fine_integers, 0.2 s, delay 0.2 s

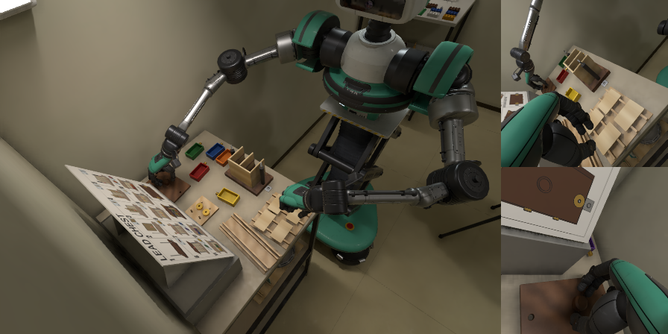R 671 -430 840, 0 0 -100, 83 -56 0, 33, tips 15 23 124, 24 71 125, 6 71 126, -10 41 66, -22 39 60. L 520 79 964, 9 -1 -100, 21 98 0, 13, tips 15 -33 124, 24 -61 125, 7 -61 125, -10 -40 66, -21 -39 60. Base. Camera 862 297 1672, -41 -48 -78, -67 74 -9
67058,-42984,84020,-27710,-14775,35,3317,1521,2273,12424,2404,7112,12535,592,7068,12568,-1028,4073,6575,-2159,3891,5964,52008,7923,96433,3182,30367,-84,1323,1467,-3256,12418,2381,-6071,12504,652,-6085,12492,-969,-4030,6591,-2130,-3932,5967,0,0,0

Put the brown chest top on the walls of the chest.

67051,-43030,83616,-27721,-14776,21,3340,1546,2247,12420,2402,7119,12533,589,7076,12565,-1032,4075,6575,-2139,3886,5969,52009,7932,96430,3182,30367,-85,1318,1465,-3261,12395,2437,-6138,12532,650,-6091,12489,-969,-4030,6598,-2118,-3941,5968,5,-1,-1
